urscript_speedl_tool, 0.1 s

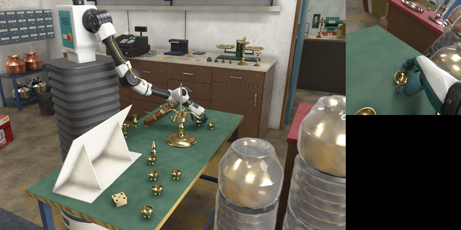R 157 707 1690, 8 97 25, 96 0 -29, 45, tips 15 15 125, 24 75 125, 6 76 125, -10 40 66, -21 39 60. Base. Camera 740, 0 37 93, 100 1 0

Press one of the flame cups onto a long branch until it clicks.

speedl(in_tool([0.000, 0.000, 0.000, 0.00, 0.00, 0.00]), a=5)
rq_move(155)
set_thumb([0.000, 0.012, 0.000])
set_index([0.000, -0.015, 0.000])
set_middle([0.000, -0.016, 0.000])
set_ring([0.000, 0.000, 0.000])
set_little([0.000, 0.000, 0.000])
set_base([0.000, 0.000, 0.00])
